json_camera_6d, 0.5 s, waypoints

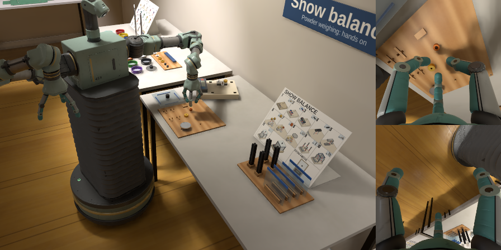R -519 -60 1326, -2 82 58, 77 -35 53, 142, tips 0 -82 147, 71 41 147, -71 41 147. L 21 -132 1851, -2 82 58, 93 -20 31, 37, tips 0 27 147, 23 -14 147, -23 -13 147. Base. Camera 1029, 2 -82 -58
{"right": {"position": [-0.519, -0.060, 1.326], "rotation": [-0.641, -0.455, 0.618, 0.767, -0.354, 0.535], "gripper": 0.142, "thumb": [0.000, -0.082, 0.147], "index": [0.071, 0.041, 0.147], "middle": [-0.071, 0.041, 0.147]}, "left": {"position": [0.021, -0.132, 1.851], "rotation": [-0.366, -0.543, 0.755, 0.930, -0.195, 0.310], "gripper": 0.037, "thumb": [0.000, 0.027, 0.147], "index": [0.023, -0.014, 0.147], "middle": [-0.023, -0.013, 0.147]}, "base": [0.000, 0.000, 0.000]}

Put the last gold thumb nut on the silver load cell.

{"right": {"position": [-0.520, -0.060, 1.326], "rotation": [-0.641, -0.455, 0.618, 0.767, -0.356, 0.534], "gripper": 0.142, "thumb": [0.000, -0.082, 0.147], "index": [0.071, 0.041, 0.147], "middle": [-0.071, 0.041, 0.147]}, "left": {"position": [-0.007, -0.094, 1.808], "rotation": [-0.645, -0.451, 0.616, 0.763, -0.357, 0.538], "gripper": 0.038, "thumb": [0.000, 0.026, 0.147], "index": [0.023, -0.014, 0.147], "middle": [-0.023, -0.013, 0.147]}, "base": [0.000, 0.000, 0.000]}
